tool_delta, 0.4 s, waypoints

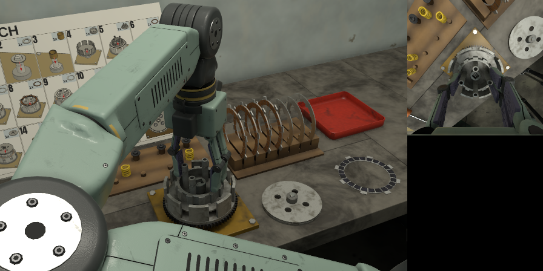R -21 444 535, 0 100 0, 91 0 -40, 60. Base. Camera 538, -1 57 82, 100 3 0

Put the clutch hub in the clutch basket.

R500500508500500500493 B500500500
